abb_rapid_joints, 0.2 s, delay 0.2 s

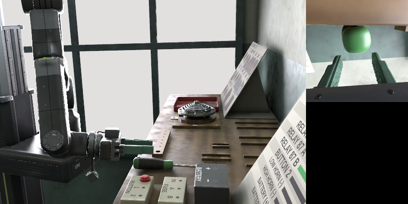R joints 53 51 104 99 80 18, 480 -181 60, 90 42 -9, -43 90 -11, 48. Torso joints 424. Base. Camera 818 -948 378, -37 90 -23, 93 38 -4
MoveAbsJ [53.0,50.7,104.4,98.9,80.2,18.4], vmax, fine, tool0;
g_MoveTo 48.4;
Set_torso [423.8];
Set_base [0.0,0.0,0.0];

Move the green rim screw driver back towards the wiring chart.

MoveAbsJ [48.2,45.5,87.8,67.5,90.0,62.6], vmax, fine, tool0;
Set_base [-0.1,0.1,0.0];
